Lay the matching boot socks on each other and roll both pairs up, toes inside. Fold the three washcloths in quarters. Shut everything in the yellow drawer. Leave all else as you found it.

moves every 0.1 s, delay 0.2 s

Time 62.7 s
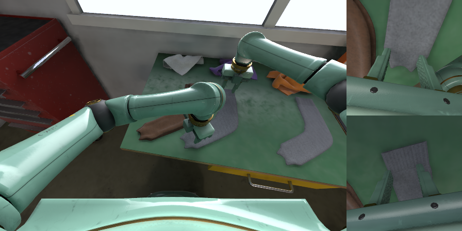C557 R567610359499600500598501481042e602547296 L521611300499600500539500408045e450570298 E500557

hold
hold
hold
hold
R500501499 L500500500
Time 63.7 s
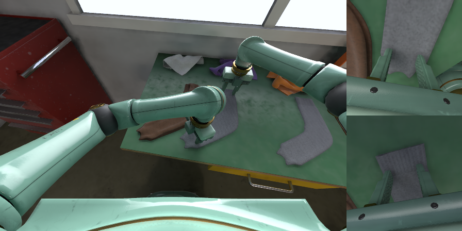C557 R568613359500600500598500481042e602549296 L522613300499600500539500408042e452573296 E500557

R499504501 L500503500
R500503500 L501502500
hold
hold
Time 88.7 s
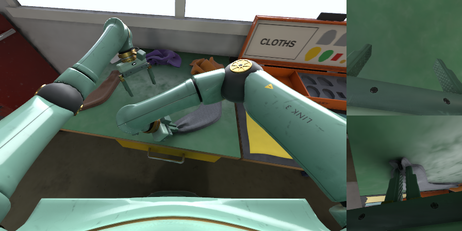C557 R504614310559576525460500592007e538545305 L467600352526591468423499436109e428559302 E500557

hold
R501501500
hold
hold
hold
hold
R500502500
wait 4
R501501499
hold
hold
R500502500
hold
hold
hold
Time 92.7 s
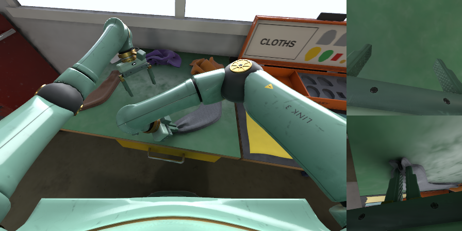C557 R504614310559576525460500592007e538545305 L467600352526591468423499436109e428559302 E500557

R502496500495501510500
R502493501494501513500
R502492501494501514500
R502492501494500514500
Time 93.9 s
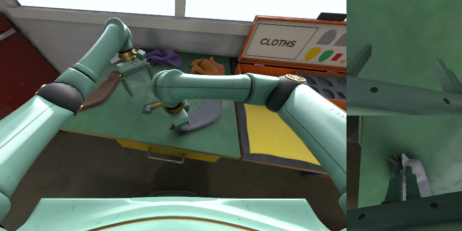C557 R506607312512599505461501592007e571555305 L467600352526591468423499436109e428559302 E500557

R504494501494500514500
R504494501494500514500
R504495501496500511500
R503496501497500508500
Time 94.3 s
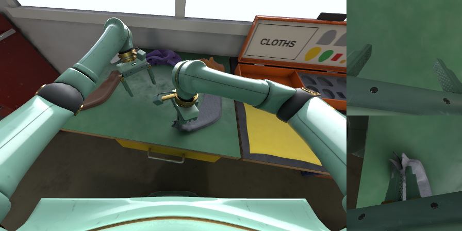C557 R508604312492600495461501592007e582561301 L467600352526591468423499436109e428560302 E500557

hold
hold
hold
hold
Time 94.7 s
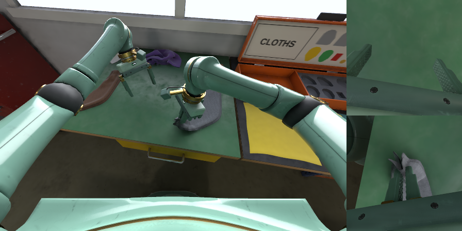C557 R509603313482598492461501592007e587565297 L467600352526591468423499436109e428559302 E500557

hold
hold
R500500499
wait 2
R501499499498500503500
R502498500497500507500
R503496501496500511500
R504495501495500513500e514516485
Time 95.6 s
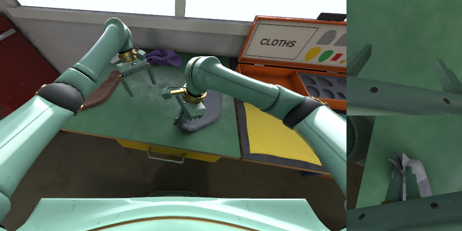C557 R509603313479597490461501592007e588565297 L467600352526591468423499436109e428559302 E500557

R505495501494500514500
R505496501493500515500
R505495501494500515500
R505495501494500515500
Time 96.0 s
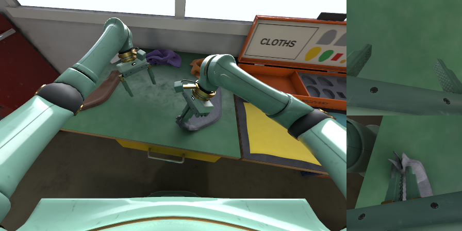C557 R511601313461591483461501592007e593571291 L467600352526591467423499436109e428559302 E500557

R506497501494500514500
R507498502494500514500
R507499502494500515500
R507499502494500515500
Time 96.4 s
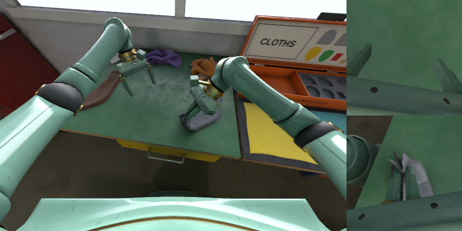C557 R513600314444579475460501592007e598575285 L467600352526591468423499436109e428559302 E500557

R508499503493500515500
R508499504494500514500
R506500503495500511500
R505500502497500508500
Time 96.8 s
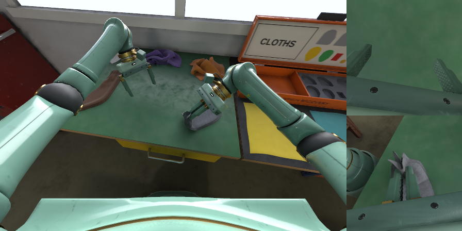C557 R516599315428562468460501592007e601580279 L467600352526591468423499436109e428559302 E500557

hold
hold
hold
hold
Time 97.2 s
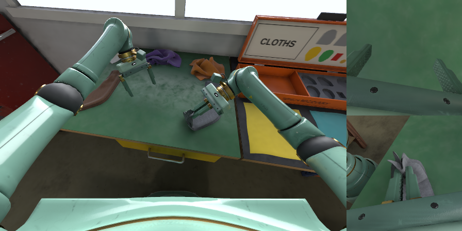C557 R518599316423554466460501592007e602582276 L467600352526591468423499436109e428559302 E500557

R503499500
R506499502
R509500503
R511500504
R512500504499500500500
R512501504
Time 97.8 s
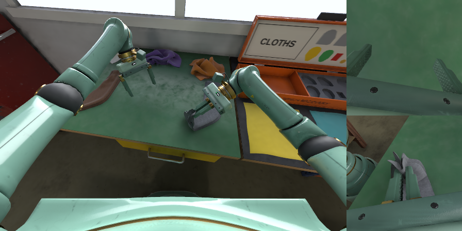C557 R520599317423554466460501592007e602581276 L467600352526591468423499436109e428559302 E500557

R511503504
R511505504
R511506504
R511506504
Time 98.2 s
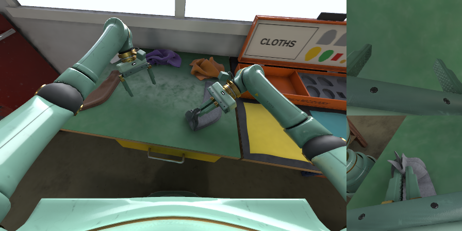C557 R525600319423553465460501592007e604580276 L467600352526591468423499436109e428559302 E500557

R508505503
R505504502
hold
R501500500
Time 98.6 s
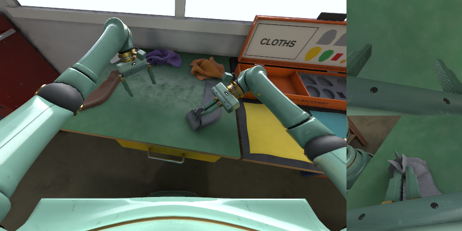C557 R529602321423553465460501592007e605579276 L467600352526591468423499436109e428559302 E500557

hold
hold
R503499500
R506499502501500500500
R509498504
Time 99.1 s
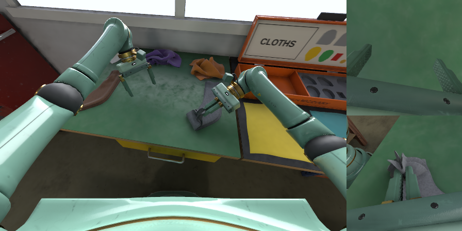C557 R530603321423553465460501592007e605579276 L467600352526591468423499436109e428559302 E500557

R510497504
R509497504
R507498503
hold
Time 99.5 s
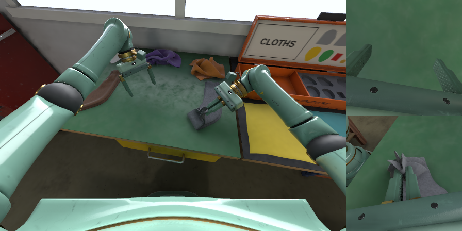C557 R533603323423554466460501592007e606578276 L467600352526591468423499436109e428559302 E500557

R501500500
hold
hold
R500500499500500500510
R501500500500500500538
